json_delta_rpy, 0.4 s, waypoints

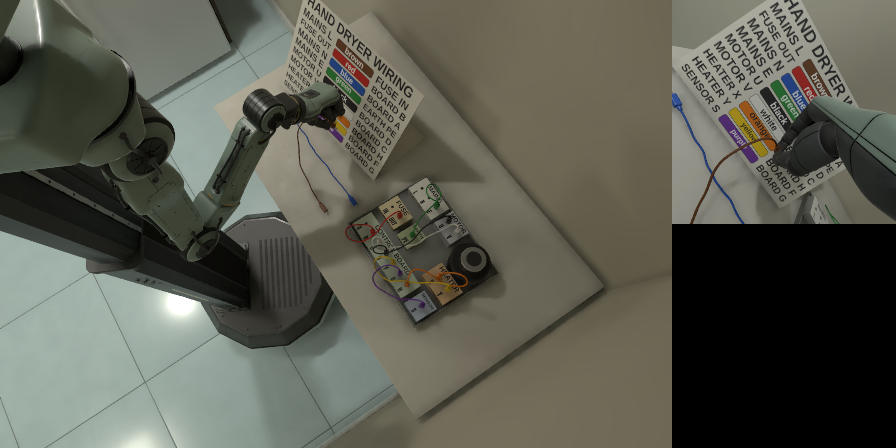R 369 232 1018, 25 -11 -96, 64 77 8, 0, tips 21 44 148, 21 68 151, 8 54 75, -13 52 67. Base. Camera 416 -348 2045, -5 28 -96, 99 -9 -8

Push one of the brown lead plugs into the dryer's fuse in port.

{"arm": {"position": {"x": 32.1, "y": -46.2, "z": 11.2}, "rotation": {"roll": 6.3, "pitch": -2.8, "yaw": -30.4}, "thumb": {"thumb_x": 5.0, "thumb_y": 33.0, "thumb_z": -15.0}, "index": {"index_x": 7.5, "index_y": -34.4, "index_z": -16.3}, "middle": {"middle_x": 0.0, "middle_y": -0.8, "middle_z": 0.4}, "ring": {"ring_x": 0.0, "ring_y": 0.0, "ring_z": 0.1}}}
